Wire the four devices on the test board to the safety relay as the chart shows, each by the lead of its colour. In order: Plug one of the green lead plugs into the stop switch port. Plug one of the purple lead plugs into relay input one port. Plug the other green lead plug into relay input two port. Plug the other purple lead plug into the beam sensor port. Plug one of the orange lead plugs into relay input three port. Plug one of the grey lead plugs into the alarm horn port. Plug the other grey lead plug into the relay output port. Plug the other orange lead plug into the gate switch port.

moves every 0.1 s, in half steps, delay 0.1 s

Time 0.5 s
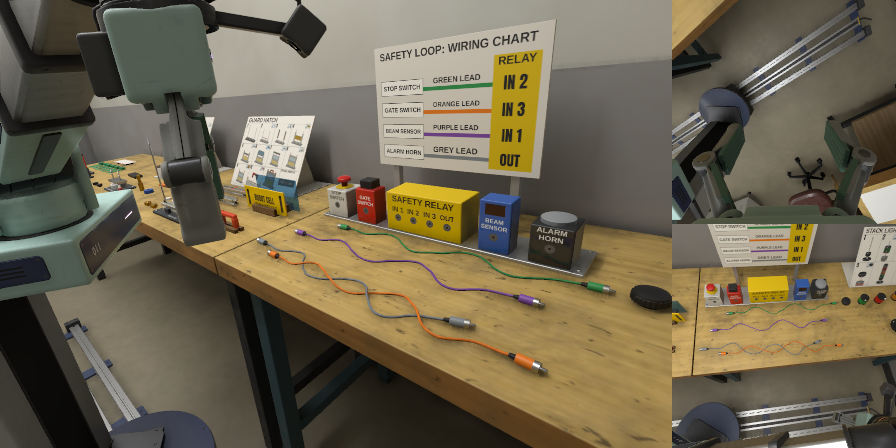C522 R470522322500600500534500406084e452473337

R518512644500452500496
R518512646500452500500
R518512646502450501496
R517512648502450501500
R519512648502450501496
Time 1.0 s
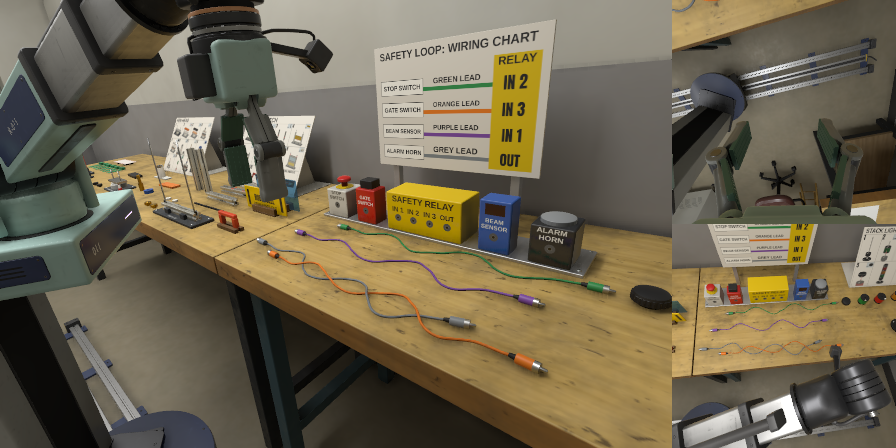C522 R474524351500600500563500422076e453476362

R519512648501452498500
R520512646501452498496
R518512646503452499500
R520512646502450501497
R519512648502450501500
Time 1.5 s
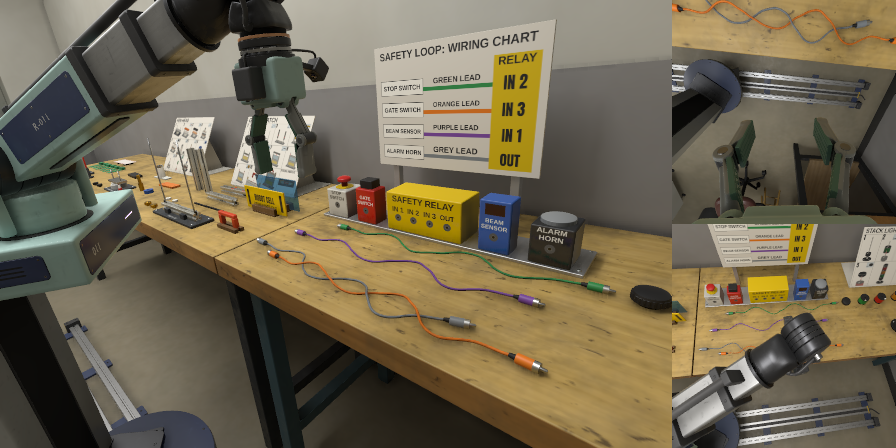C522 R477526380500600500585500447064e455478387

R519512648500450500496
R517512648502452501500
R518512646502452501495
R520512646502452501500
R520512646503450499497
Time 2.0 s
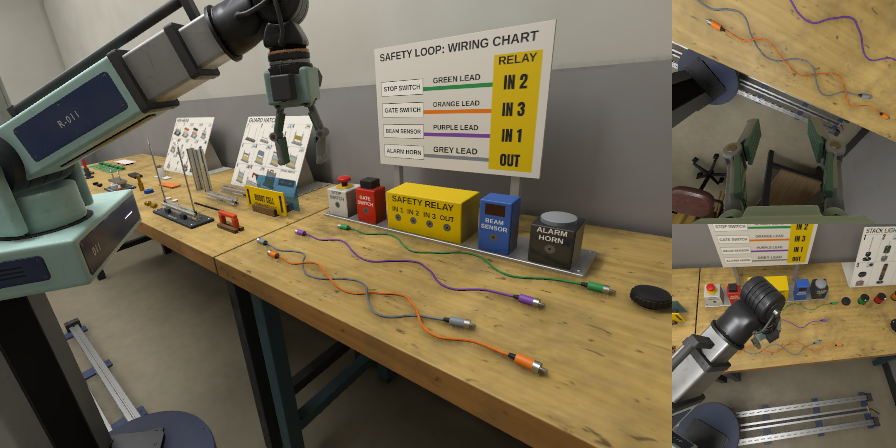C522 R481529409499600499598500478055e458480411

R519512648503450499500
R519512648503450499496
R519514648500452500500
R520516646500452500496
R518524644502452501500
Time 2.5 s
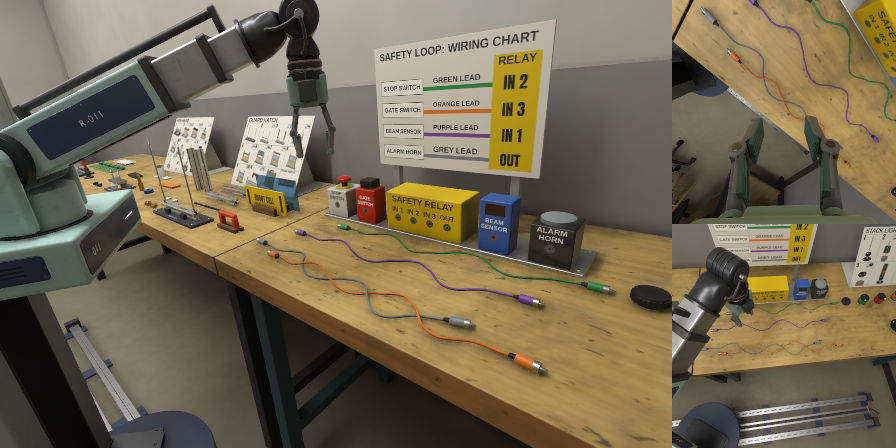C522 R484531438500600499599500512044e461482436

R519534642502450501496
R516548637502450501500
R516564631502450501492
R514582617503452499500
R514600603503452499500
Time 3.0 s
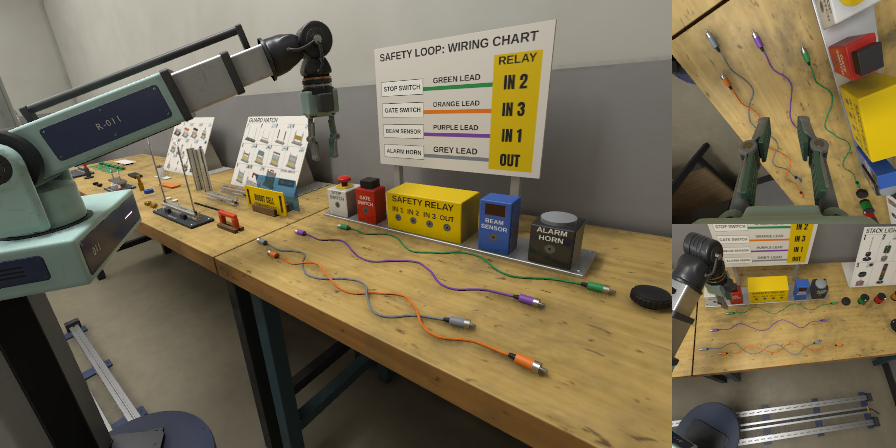C522 R488541465500600499589501545032e465490458

R510616583503452499500
R508628563500452500500
R505628544500458500500
R502618526500466500500
R500588513502478501500
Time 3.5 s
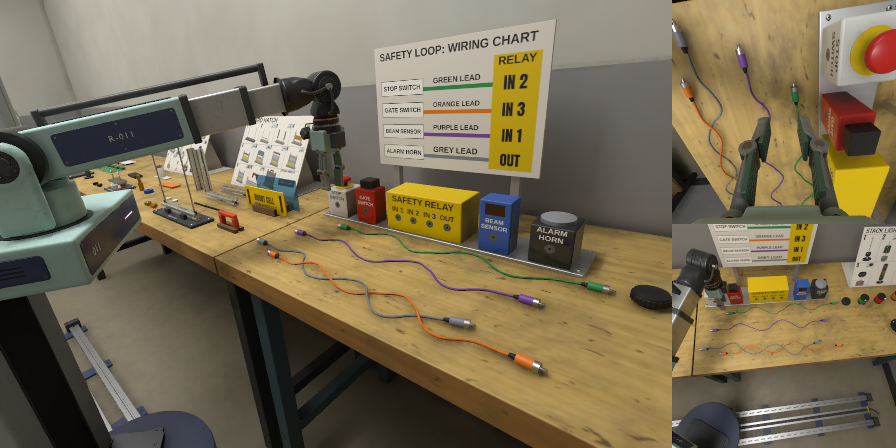C522 R489565478500600499572501570032e466510469

R499552504
hold
hold
R500500500501500498500
hold
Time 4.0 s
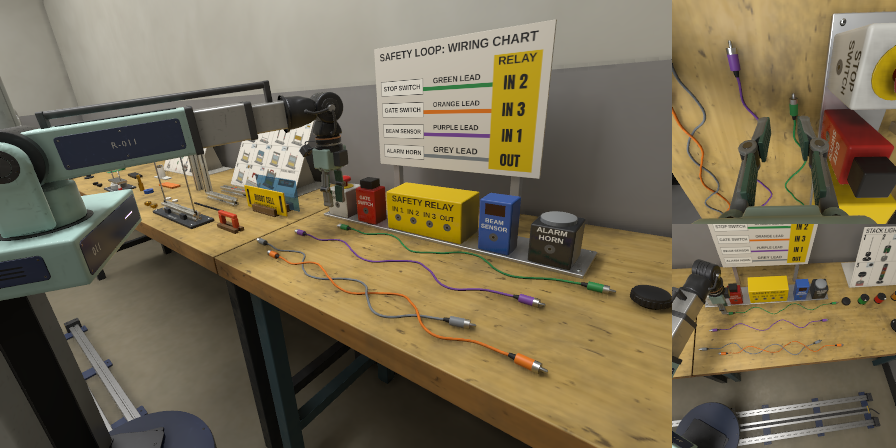C522 R489572478500600500568500573032e466516469

hold
R512522502
R522546503
R530572503500498500500
R530584503
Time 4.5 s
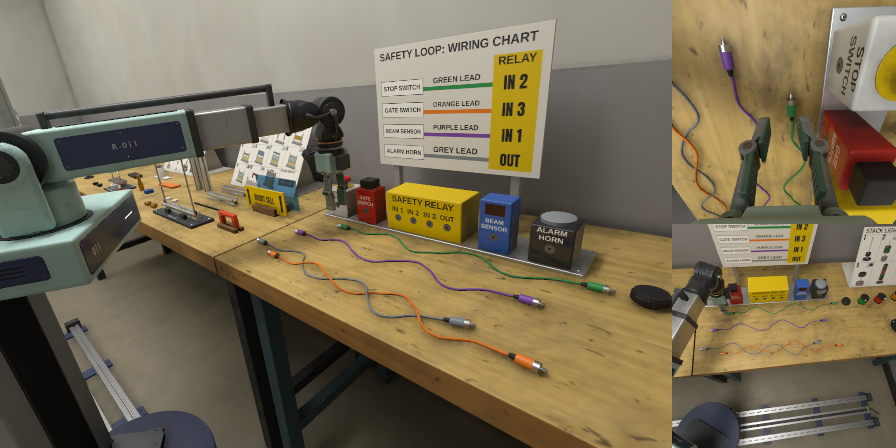C522 R492577479500600500568500573032e468520469

R523582501
R513570500
R504548499
R500530500
hold
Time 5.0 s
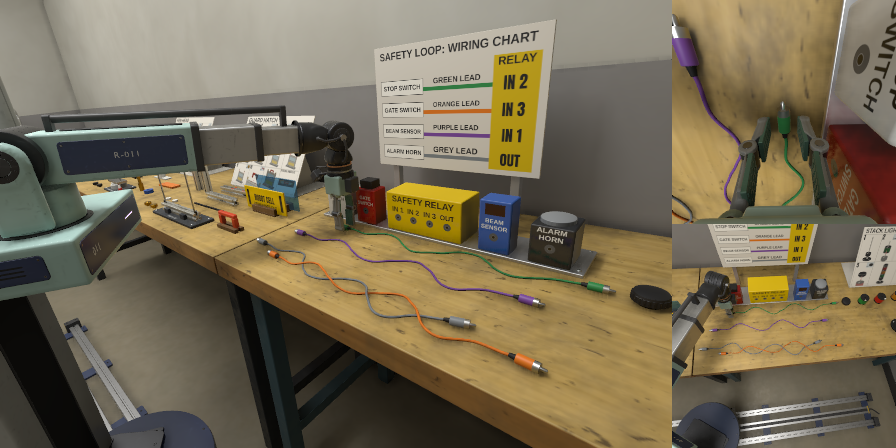C522 R494590479500600500568500574032e471531470

hold
hold
R500500500500500500468
hold
hold
hold
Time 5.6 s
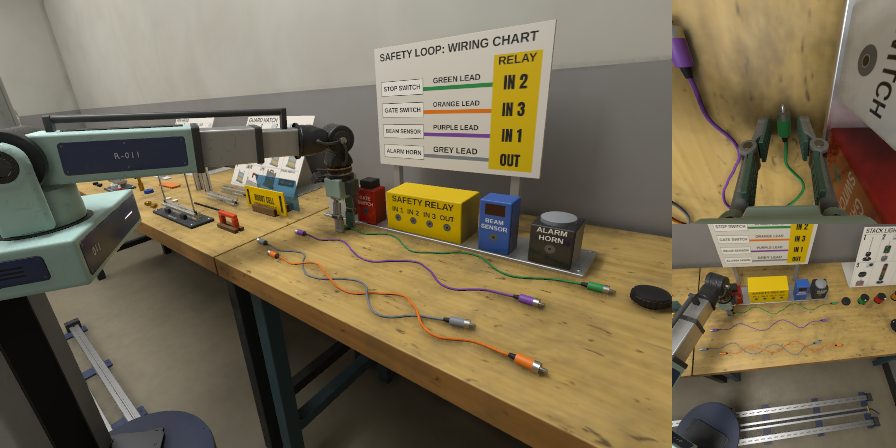C522 R494591479500600500568500574016e471532470

hold
hold
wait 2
R495478496
R492456491500502500500
R488446490500512500500
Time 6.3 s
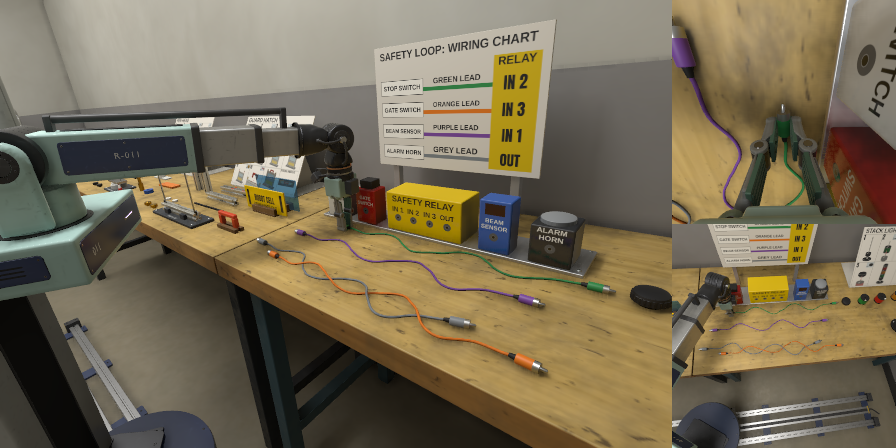C522 R494588479500600500568500574013e471530469

R488452490500524500500
R489464495499538502500
R490468499499546502500
R487470500500548500500
R484472504500550500500
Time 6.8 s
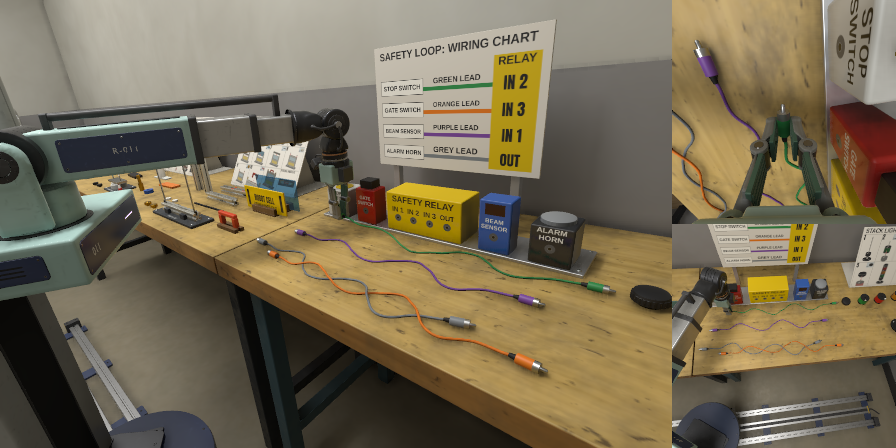C522 R492580477500600500583500556013e469523468

R484474505500550500500
R482476509500550500500
R479482512500550500500
R478486516500550500500
R478490518500550500500
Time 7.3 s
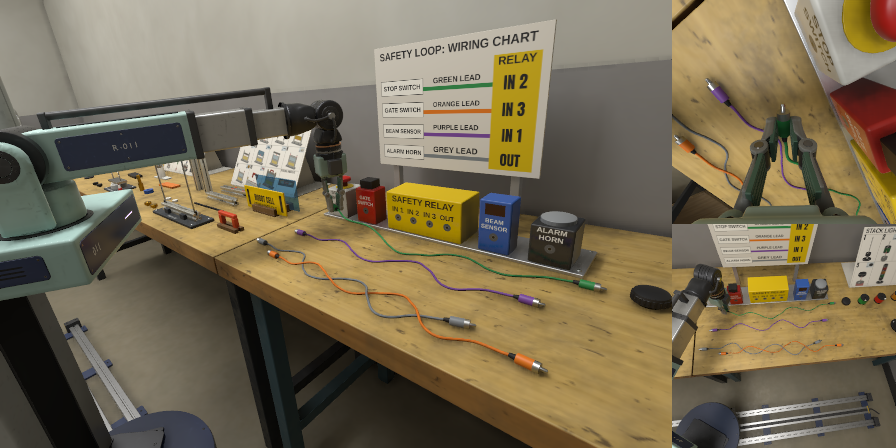C522 R488576479500600500597500525013e465519469

R477492520500550500500
R478496523500550500500
R478498525500550500500
R480502525499552502500
R482504526499552502500
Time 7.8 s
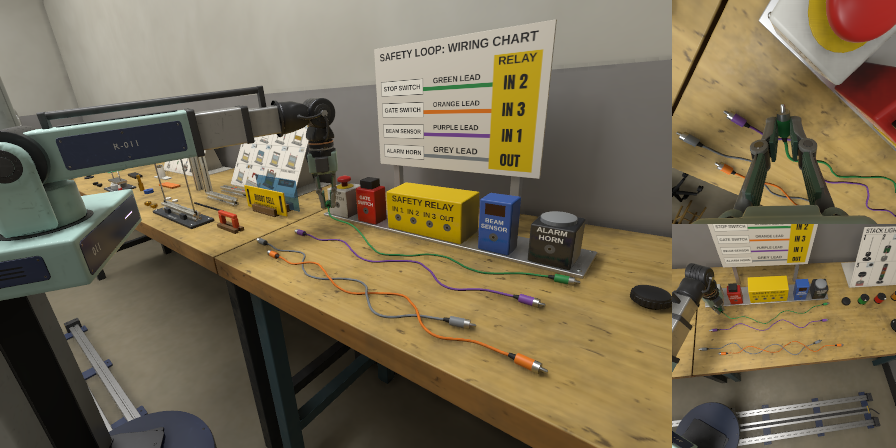C522 R484575484500600500600500490013e461518473

R485508527500550500500
R488510526500550500500
R494514527500550500500
R496516526502550501500
R502520526502550501500
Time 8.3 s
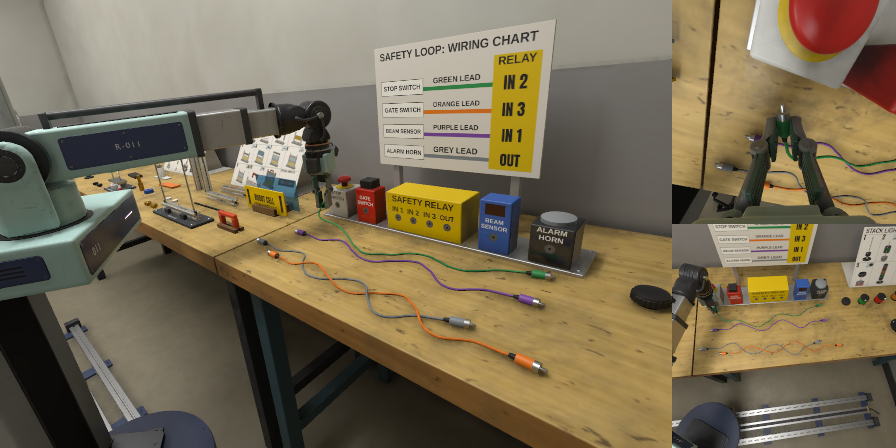C522 R481577489500600500590500457013e459520478

R506520523500550500500
R510522522500544500500
R512522521500538500500
R510518516
hold
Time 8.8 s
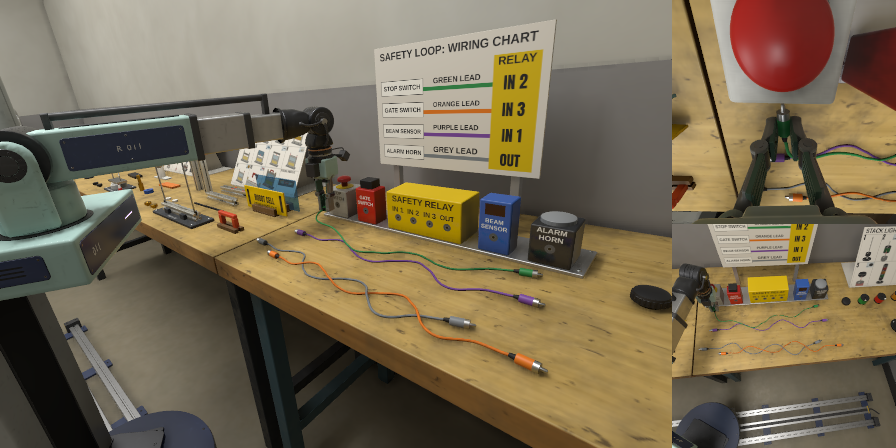C522 R483581493500600500574500433013e461524481

R503504505500504500500
hold
R500500500
hold
R501500503
R504500508
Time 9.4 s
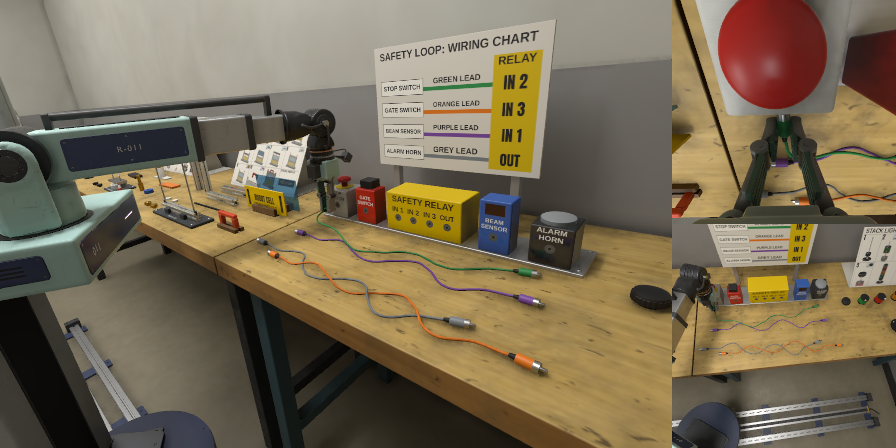C522 R483582494500600500573500431013e461524482

R510498514
R514498517
R517498520
R521500521
R521500521
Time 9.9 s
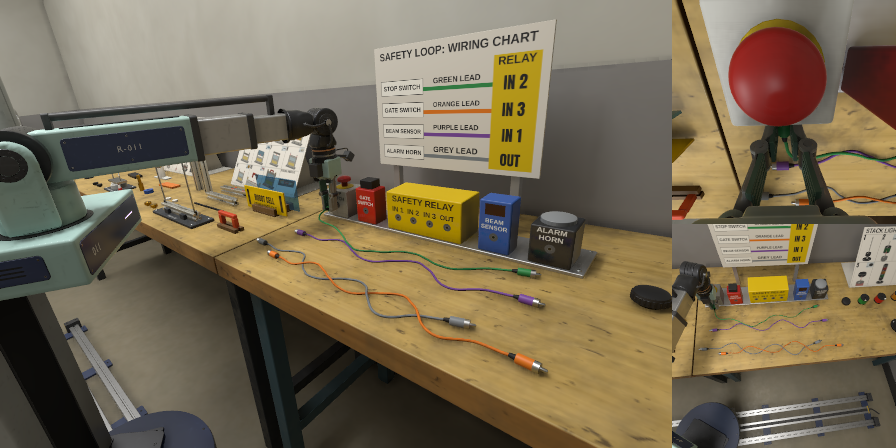C522 R485582496499600500573500431013e464524485

R519500519
R513500512
R500500500
R497500497
R495500496
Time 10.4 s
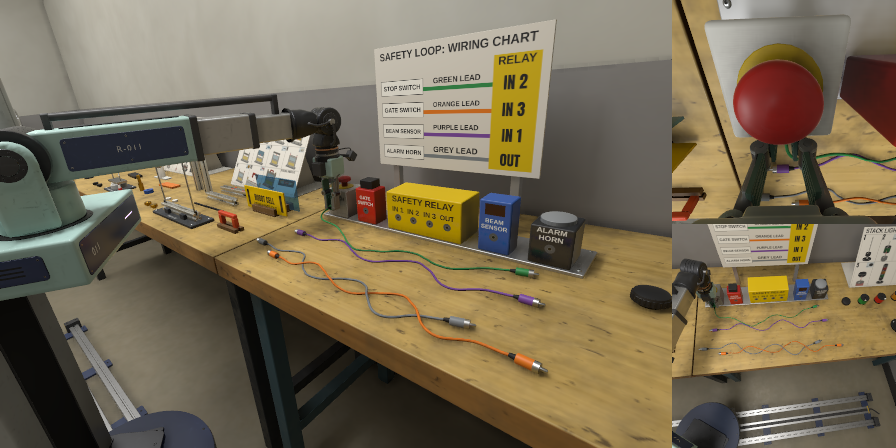C522 R486582497499600499573500431013e465524485

hold
R495500496500500500500
hold
hold
R495500496499500502519
hold
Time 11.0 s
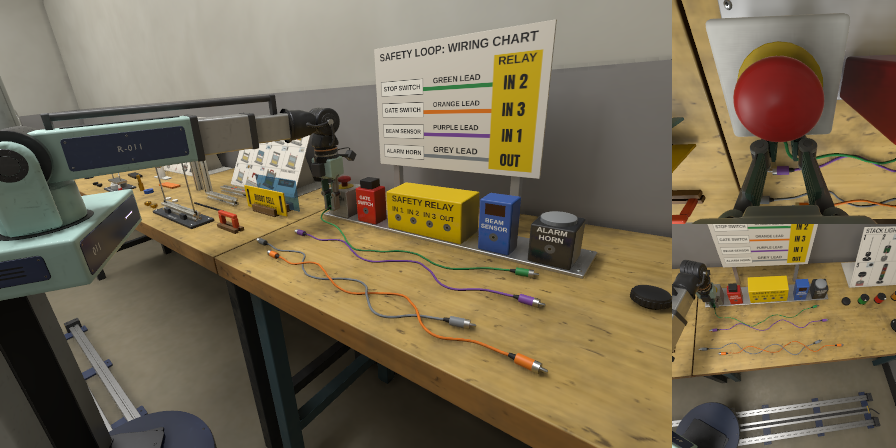C522 R486582497500600500573500431013e464524485

hold
hold
hold
hold
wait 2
R491482489
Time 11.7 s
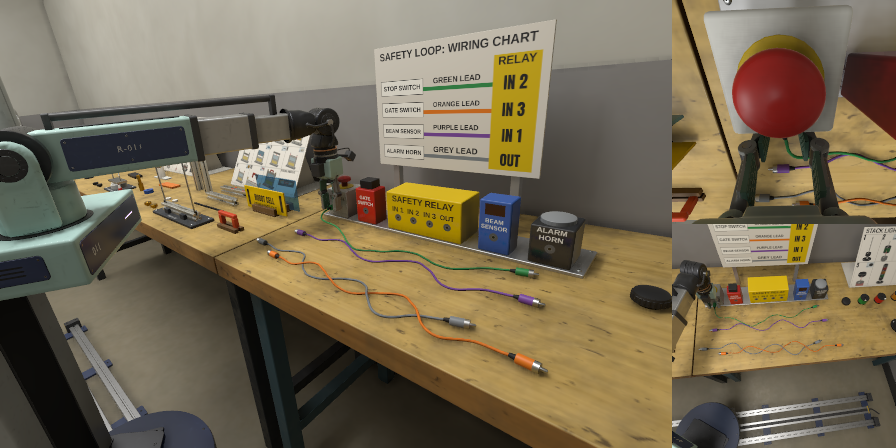C522 R486582497500600500573500431032e464524485

R481466480500498500500
R478460476500486500500
R479466479500472500500
R483474482500458500500
R484478483500452500500
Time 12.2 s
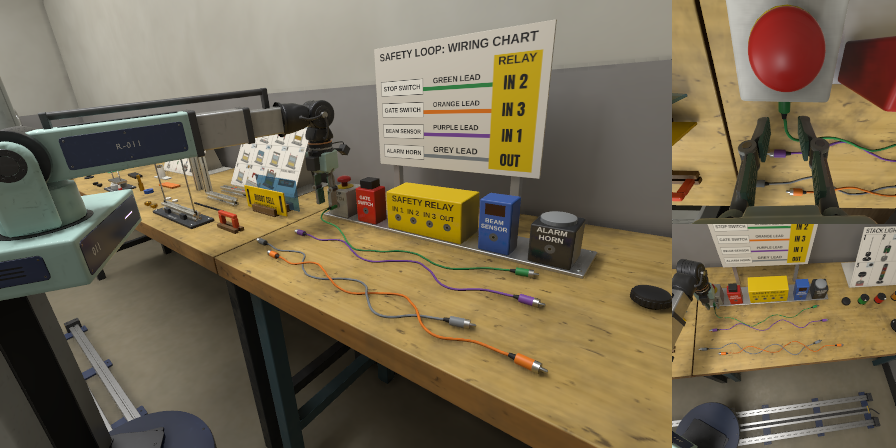C522 R482576493500600500580500440032e461519481

R483480482500450500500
R483482482500450500500
R483484482500450500500
R481486481500448500500
R481490480500448500500
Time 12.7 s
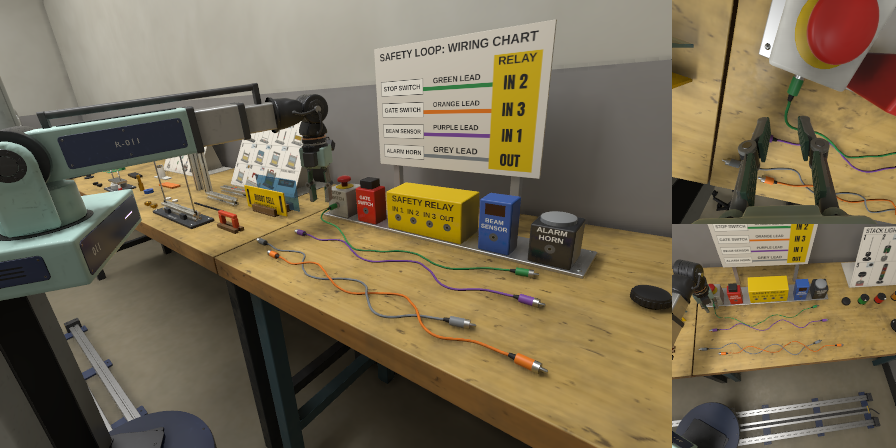C522 R479572489500600500596500471032e457516478

R479494479500448500500
R479498479500450500500
R477500478500450500500
R479502479500450500500
R479504479500450500500
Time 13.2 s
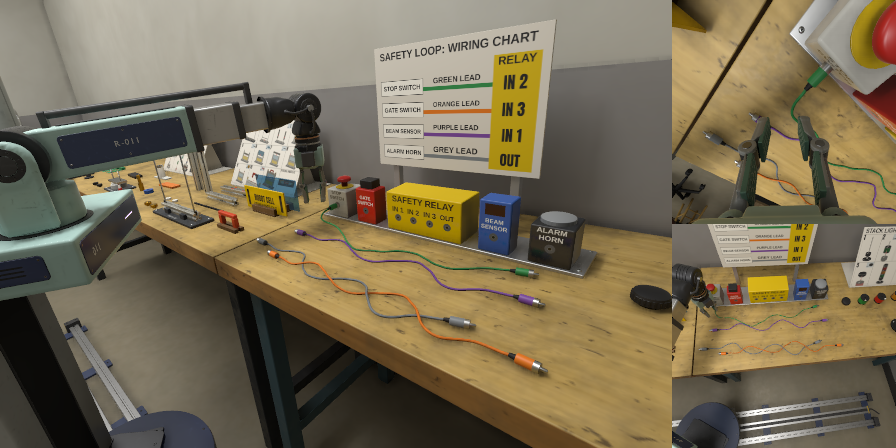C522 R475571485500600500600500506032e453515474

R479508479500448500500
R479510481500448500500
R479512481500448500500
R479512481500450500500
R481512480500450500500
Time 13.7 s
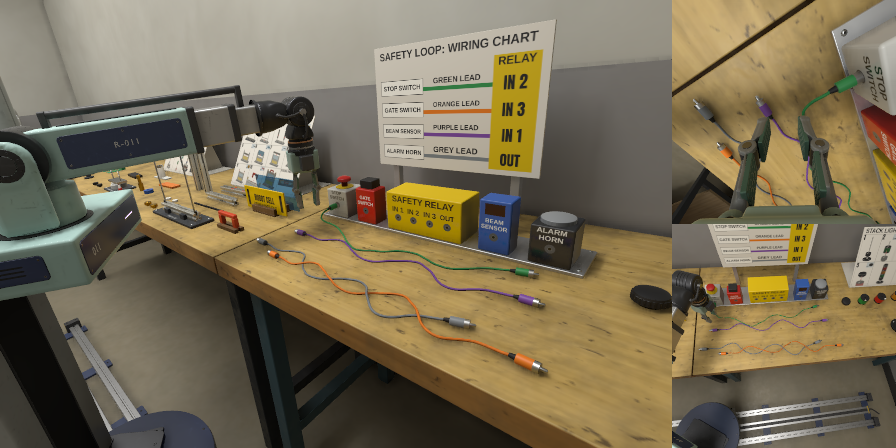C522 R471573481500600500592500540032e448517470

R481512480500450500500
R481512480500450500500
R481514481500450500500
R481514481500450500500
R483514482500452500500
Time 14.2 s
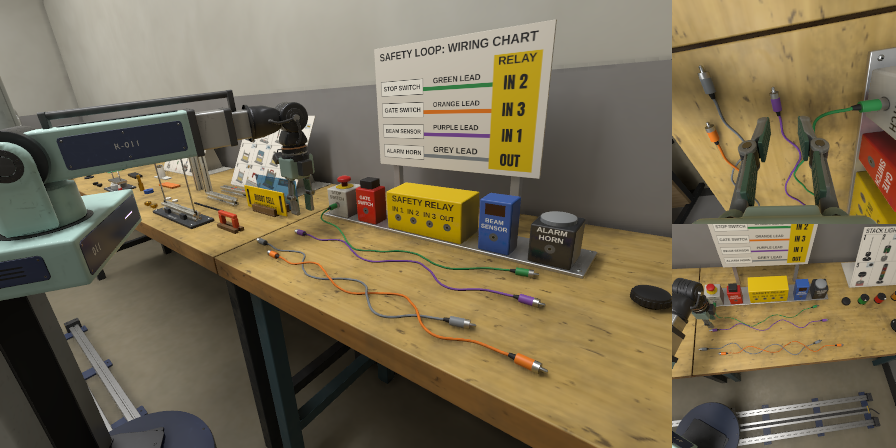C522 R467576477500600500573500569032e445519467

R487510488500464500500
hold
hold
hold
hold
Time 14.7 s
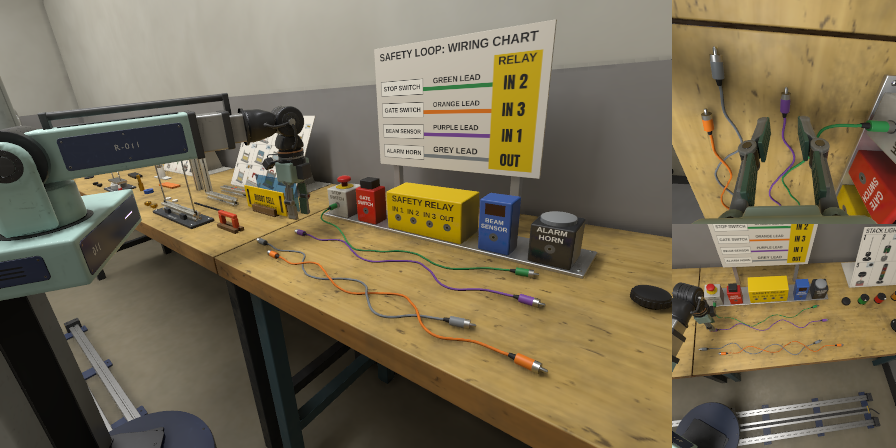C522 R465577476500600500561500579032e443520465

R497528501500510500500
R497556503500520500500
R497576503500520500500
R499574502500516500500
R499554502
R500532500
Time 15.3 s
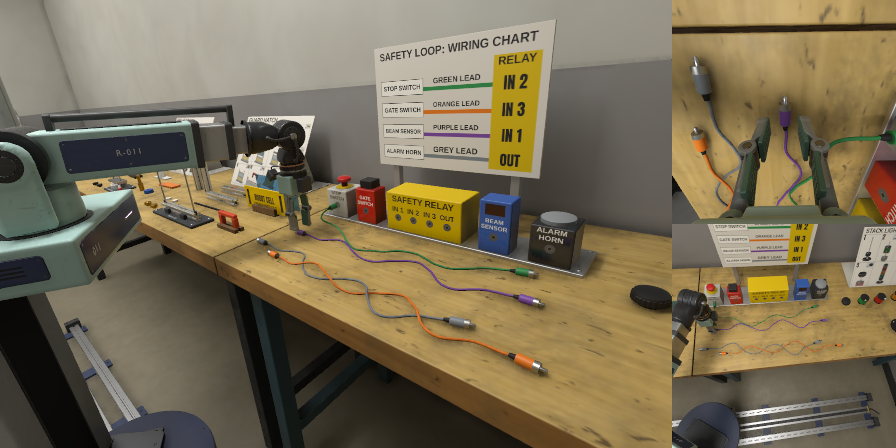C522 R465588476499600500568500573032e443530466

R500514500
hold
R500502500
R500500500500500500468
hold
hold
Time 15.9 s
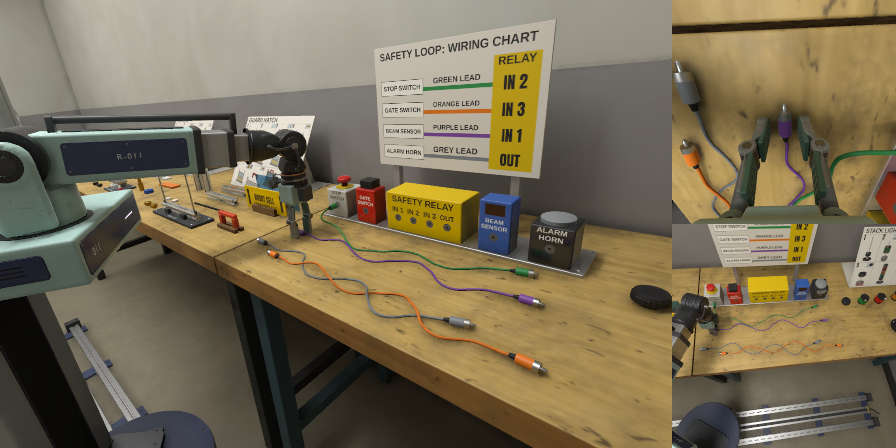C522 R465591476500600500569500572032e443531466

R500500500
hold
hold
hold
hold
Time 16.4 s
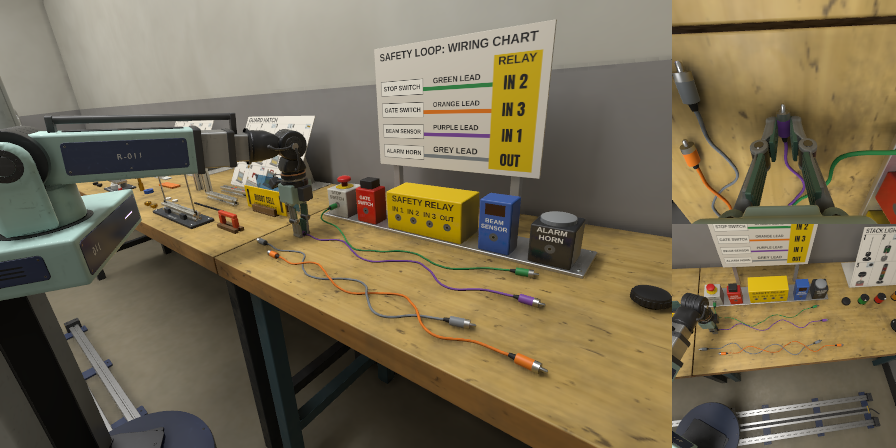C522 R465591476500600500569500572013e443531466

R505478497500508500500
R510454495500520500500
R519436491500532500500
R524432489500542500500
R536438484500548500500
R544446478500550500500
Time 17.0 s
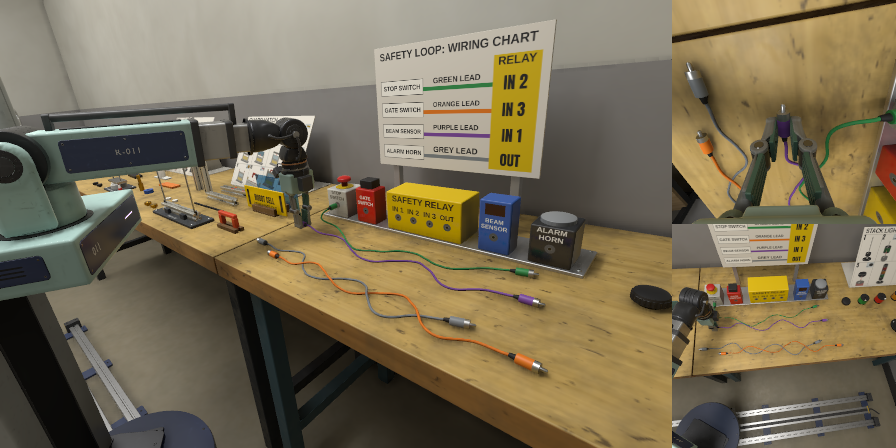C522 R468581475500600500580500559013e446523464

R556462473498550499500
R563474471498550499500
R568486469498550499500
R569494467500550500500
R569498467500550500500
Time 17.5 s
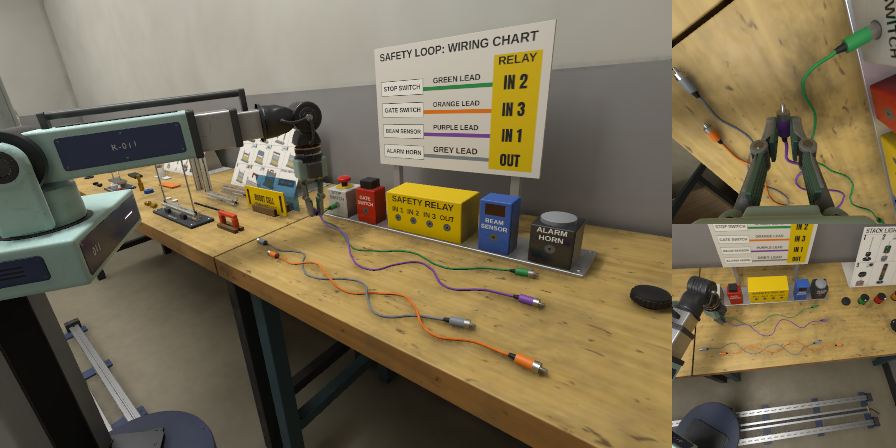C522 R479575470500600500596500529013e457518461

R569500467500550500500
R571500467500550500500
R571500466501552498500
R571500467499552497500
R569500467498550499500
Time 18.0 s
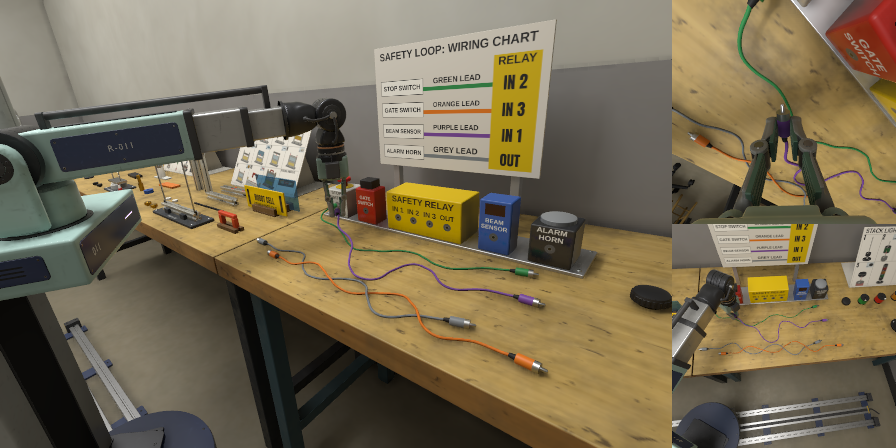C522 R493575463500600500600500494013e471518456

R569500467498550499500
R571500467500550500500
R571502467500550500500
R571506474500550500500
R570516482500550500500
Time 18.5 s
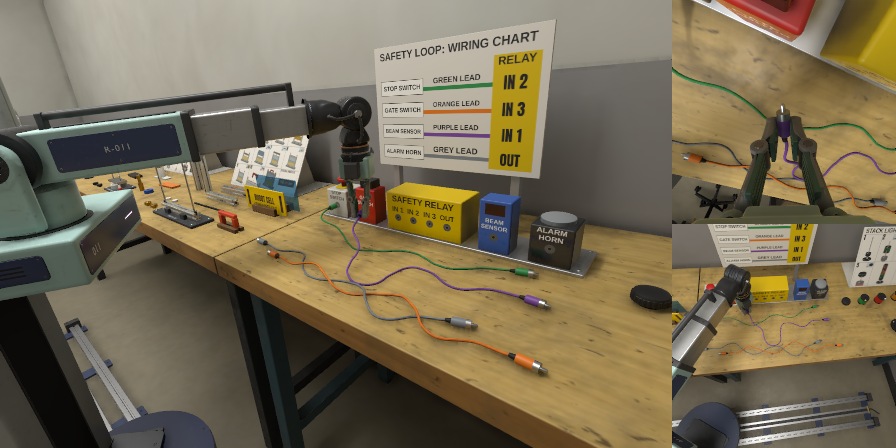C522 R507575457500600500592500460013e484518451

R569524492501550498500
R563534507501546498500
R552538516500538500500
R535532515500526500500
hold
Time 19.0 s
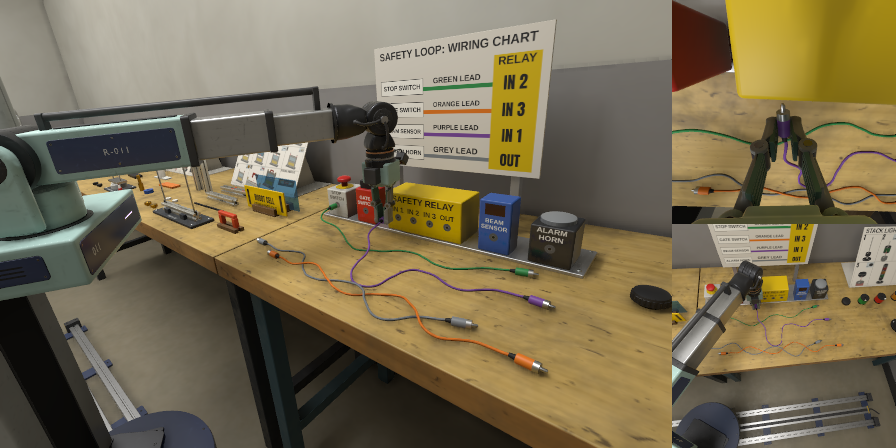C522 R520580457500600500575500434013e496523452

hold
hold
hold
hold
hold
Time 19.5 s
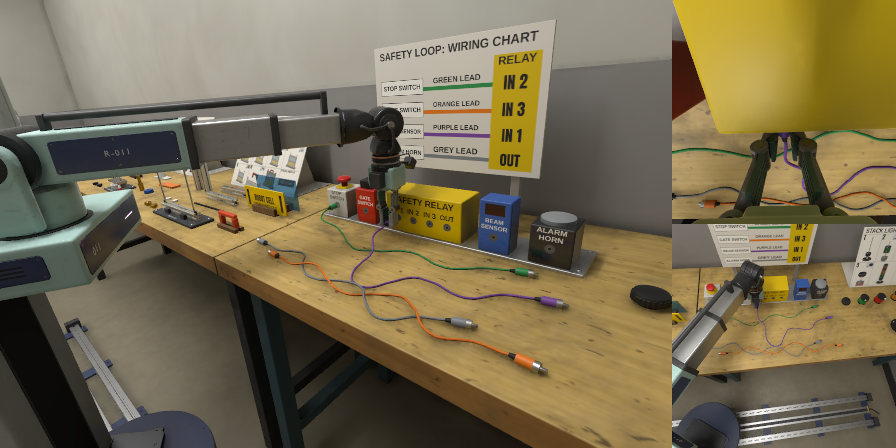C522 R521582458500600500572500431013e497524452

hold
hold
hold
hold
hold
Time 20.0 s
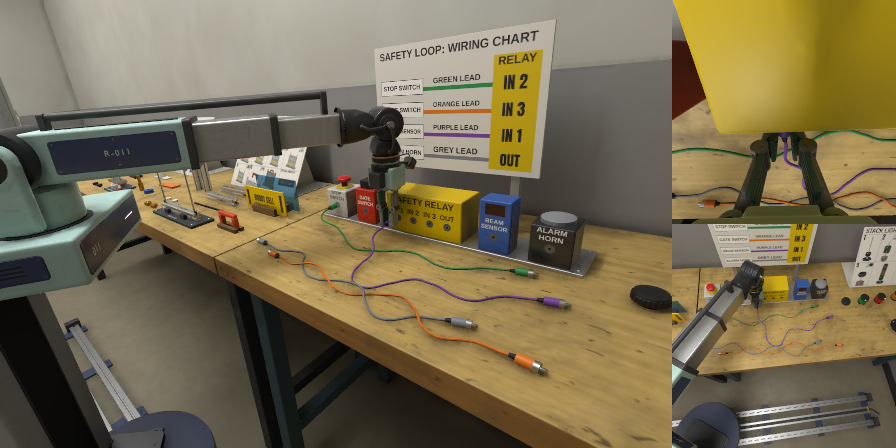C522 R521582458500600500572500431013e497524452

R503498505
R507498511
R512498516
R517500520
R521500521
